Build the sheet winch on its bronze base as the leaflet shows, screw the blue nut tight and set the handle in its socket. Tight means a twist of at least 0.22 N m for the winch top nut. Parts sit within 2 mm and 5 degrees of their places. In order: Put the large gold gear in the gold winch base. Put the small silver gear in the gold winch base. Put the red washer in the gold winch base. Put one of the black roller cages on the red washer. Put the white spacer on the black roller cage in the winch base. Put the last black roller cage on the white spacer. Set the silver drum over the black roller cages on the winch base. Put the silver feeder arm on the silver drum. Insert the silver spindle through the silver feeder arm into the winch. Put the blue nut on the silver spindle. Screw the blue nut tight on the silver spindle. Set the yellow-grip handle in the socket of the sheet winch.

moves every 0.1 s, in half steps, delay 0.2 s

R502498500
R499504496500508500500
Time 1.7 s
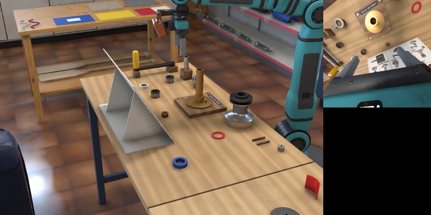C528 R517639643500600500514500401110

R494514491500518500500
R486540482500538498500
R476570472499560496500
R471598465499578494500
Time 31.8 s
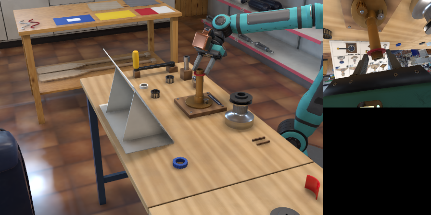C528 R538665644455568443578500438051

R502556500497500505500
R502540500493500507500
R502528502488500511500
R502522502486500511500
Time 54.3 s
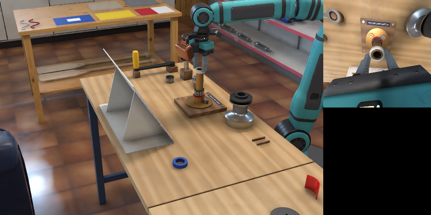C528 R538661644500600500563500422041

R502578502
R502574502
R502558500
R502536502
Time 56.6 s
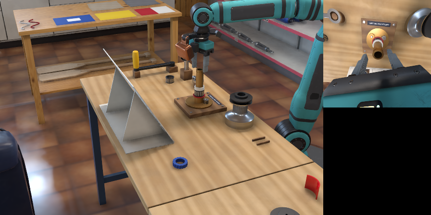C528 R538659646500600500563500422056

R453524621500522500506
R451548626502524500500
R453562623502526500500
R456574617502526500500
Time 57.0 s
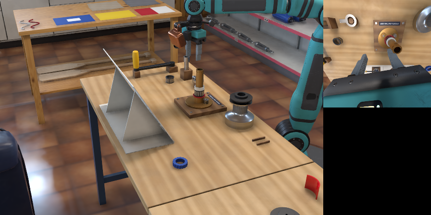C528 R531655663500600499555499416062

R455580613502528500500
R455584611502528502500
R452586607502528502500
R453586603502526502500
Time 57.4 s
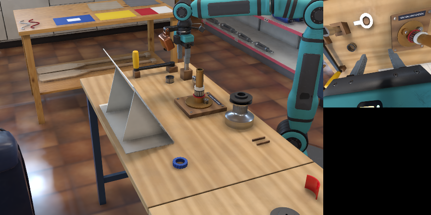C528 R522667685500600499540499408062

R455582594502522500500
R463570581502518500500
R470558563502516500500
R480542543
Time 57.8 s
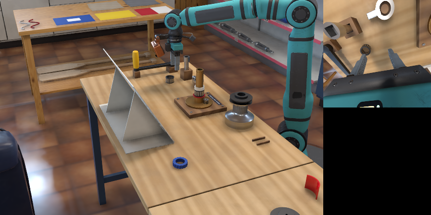C528 R513683704500600499524499403062

R487530525502506502500
R494514511
R499504504
hold
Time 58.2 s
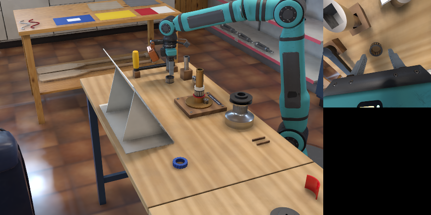C528 R508692713501600500516500401062

hold
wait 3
R503496495
hold
hold
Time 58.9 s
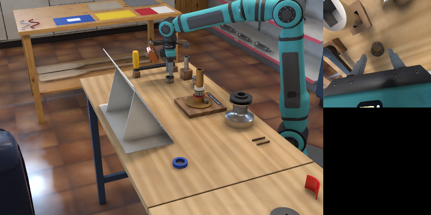C528 R507693714500600500516500401062

hold
R502512500
R502526500
R502538500
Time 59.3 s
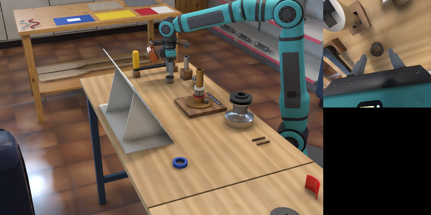C528 R507694714500600500516500401062

R502540500
R502532500
R502522500
hold
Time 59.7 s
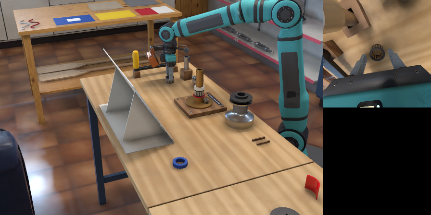C528 R507700714500600500516500401062

hold
hold
R504498497500500500460
R504498497500500500460
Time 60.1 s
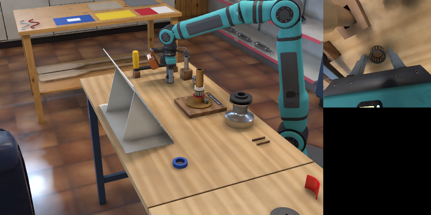C528 R507703714500600500516500401062

R502498498500500500460
R502496500500500500490
R502496500500500500490
R502496500500500500490
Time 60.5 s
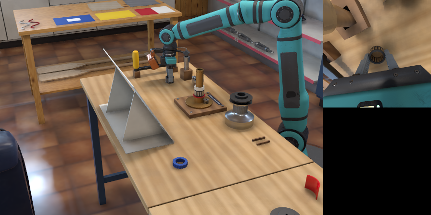C528 R508703714500600500516500401042

hold
R502498498
hold
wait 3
R505478493
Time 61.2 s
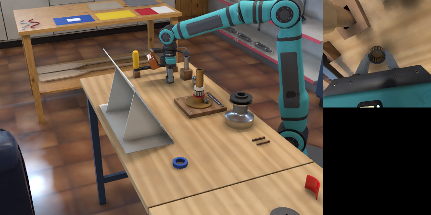C528 R508703714500600500516500401042

R509458482
R517428460
R526408438
R533392418
R536390405
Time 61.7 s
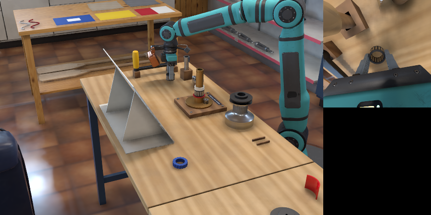C528 R509697711500600500516500401042

R539394399
R542400392
R545406387
R548412382
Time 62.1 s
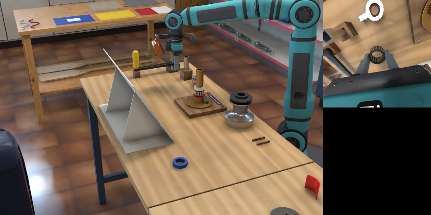C528 R515677695500600501516501401042

R552420380
R553428377
R555442377
R558456381
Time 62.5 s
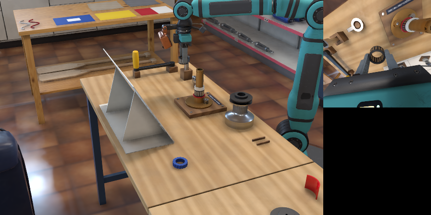C528 R524661673500600501516501401042

R555476395
R547494415
R532512445
R519520470
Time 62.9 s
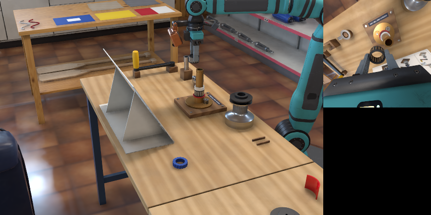C528 R534652652500600501516501401042

R508516488
hold
hold
hold
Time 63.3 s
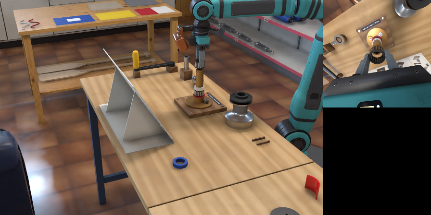C528 R538655644500600500516500401042

hold
hold
R502500502
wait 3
R502504502
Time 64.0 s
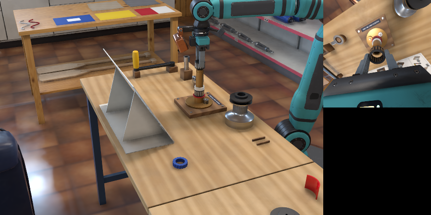C528 R538655644500600500516500401042

R502510502
R502516502
R504516501
R504516501
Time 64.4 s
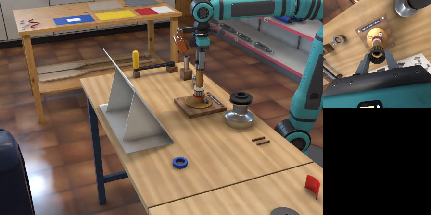C528 R538657644500600500516500401042

R502514500
hold
R502504500
hold
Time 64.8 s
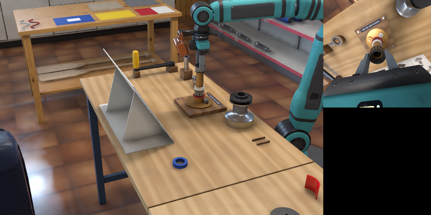C528 R538660645500600500516500401042

hold
hold
R502514500
R502534500
R502558500
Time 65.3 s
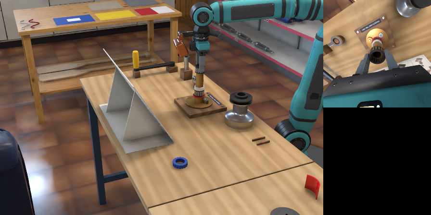C528 R539661645500600500516500401042

R500566500
R502560502
R502544502
R502528500
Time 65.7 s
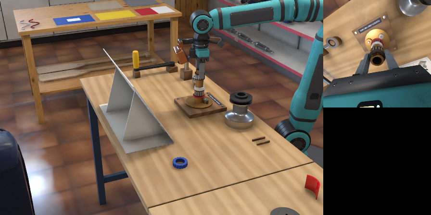C528 R538670644501600500516500401042

R502518500
hold
hold
hold
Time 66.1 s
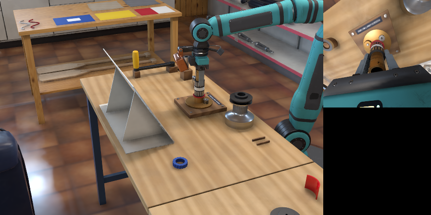C528 R538677645500600500516500401042

R502500500500500500514
hold
hold
hold
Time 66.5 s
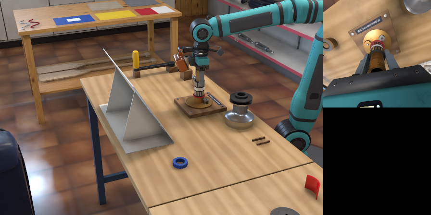C528 R538677645500600500516500401054

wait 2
R502478502
R502454500
R504418499
R509396494
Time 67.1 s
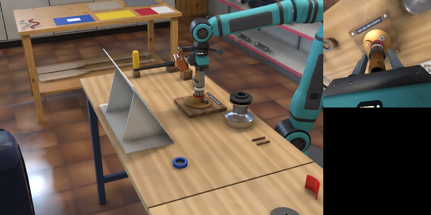C528 R538676645500600500516500401056

R524386479
R543396459
R569436435
R584480420500500500540
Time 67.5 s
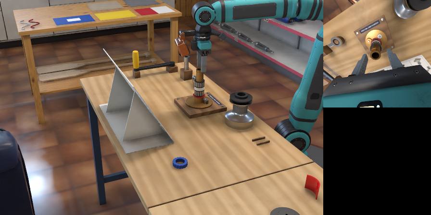C528 R541657642500600500516500401056

R595526412500500500540
R595552412500500500540
R591566415498500500522
R588566419498500498500
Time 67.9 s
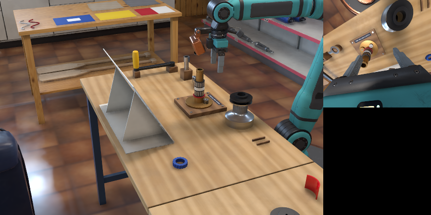C528 R558656626500600501516501401107

R578552430
R566536442
R547520458
R531512471
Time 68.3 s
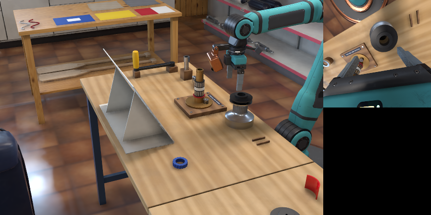C528 R572666614500600501516501401110

R515506485
hold
hold
hold
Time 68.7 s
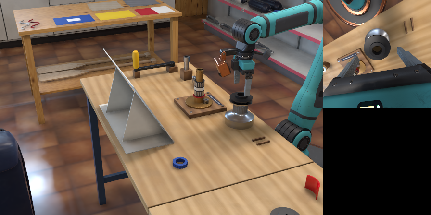C528 R577668609500600500516500401110

R504518499
R506540501
R504558501
R502562502
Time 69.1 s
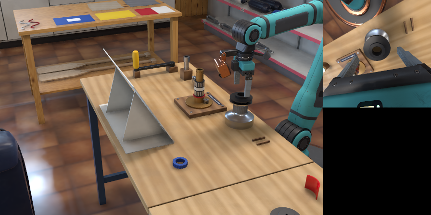C528 R577670609500600500516500401110

R502552500
R502534500
R502514500
hold
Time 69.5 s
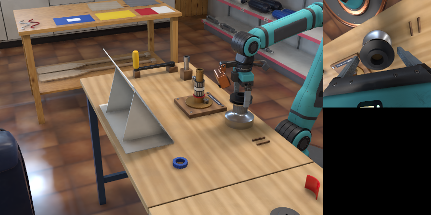C528 R577681609501600500516500401110

hold
R502498500500500502460
R502498500500500500460
R502498500500500500460
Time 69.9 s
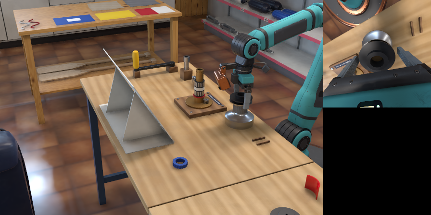C528 R577682609500600500516500401110

R500498500500500500460
R500498500500500500490
R502498500500500500490
R502498500500500500490
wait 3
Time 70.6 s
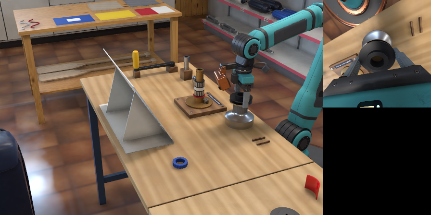C528 R577682609500600500516500401088

hold
R502482502
R500462502
R497428507
R491398514
R480376533
R469366549
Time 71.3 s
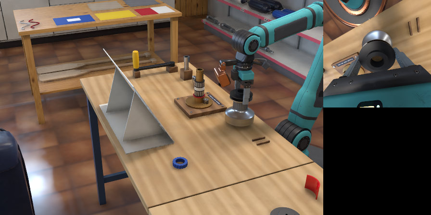C528 R577676609501600500516500401088

R457366563
R448370569
R437378576
R426388580
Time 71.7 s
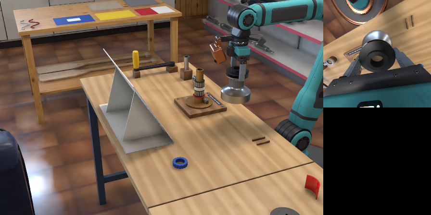C528 R571650619501600500516500401088

R414402582
R404420580
R400456573
R405492564
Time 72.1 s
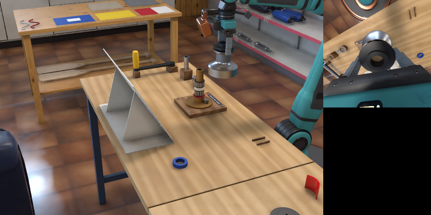C528 R558633631501600499516499401088

R430530546
R457552529
R484564511
R497564505
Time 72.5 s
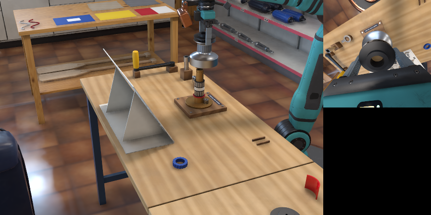C528 R541630643501600500516500401088

R500550502
R502532500
R502514500
hold
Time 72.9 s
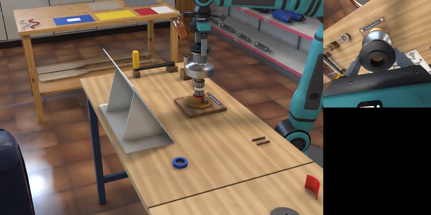C528 R539642644500600500516500401088

hold
hold
R502510502
R502528502
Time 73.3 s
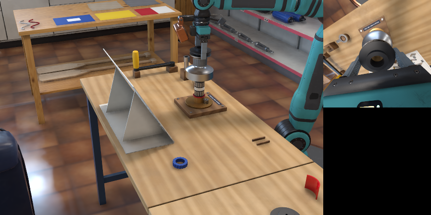C528 R539645644500600500516500401088

R502546502
R502550502
R504550501
R504544499
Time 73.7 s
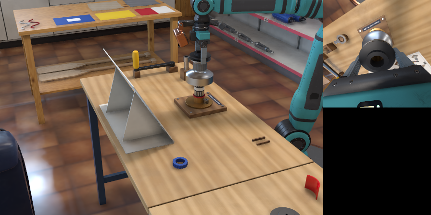C528 R539651645500600500516500401088

R502534500
R502524500
R502516500
R502512500
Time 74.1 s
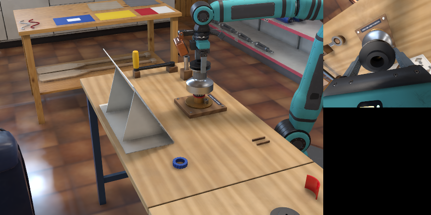C528 R539661645500600500516500401088

R502510500
R502510502
R502510502
R502510500
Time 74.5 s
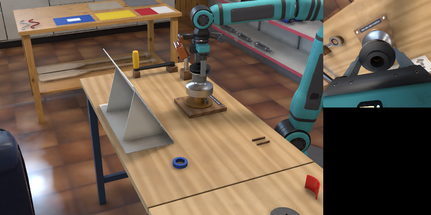C528 R539664645500600500516500401088

R502506500
hold
hold
hold
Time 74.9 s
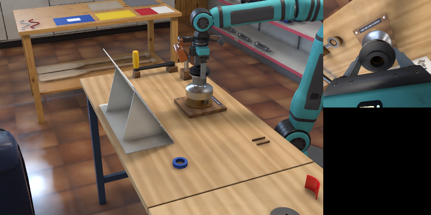C528 R539666645500600500516500401088

R502510500
R502524500
R502532500
R502528500
R502520500
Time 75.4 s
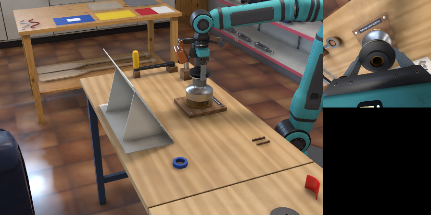C528 R539669645500600500516500401088

R502512500
hold
hold
R502496502
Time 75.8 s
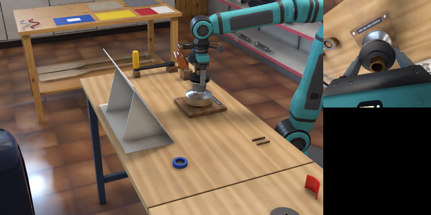C528 R539674645500600500516500401088

hold
hold
R502500500500500500520
hold
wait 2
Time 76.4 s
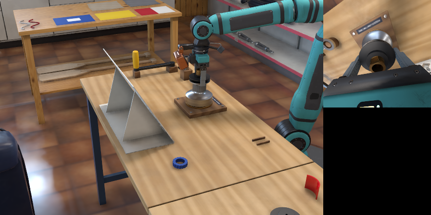C528 R539674645500600500516500401099

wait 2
R502480500
R502458500
R502424502
R501402506500496502500
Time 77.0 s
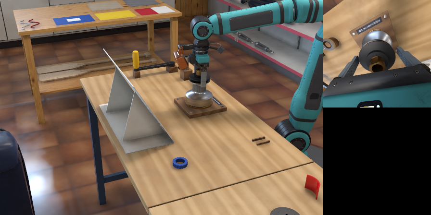C528 R539674645500600500516500401108

R501402528500484500500
R501420555500470500500
R504460591500448500500
R509498617500430500464
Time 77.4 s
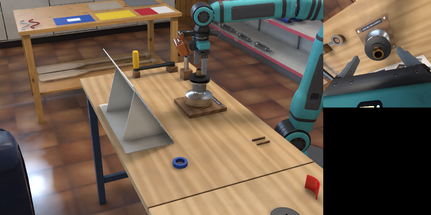C528 R539658646500600500519500402108

R515536628502418500500
R517562625502416500500
R519582615502420500500
R517594605502426500500
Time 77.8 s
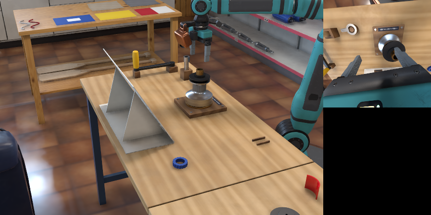C528 R539656665500600499556500417085

R512600593502434500500
R508600584502442500500
R505590566502456500500
R504576550502468500500
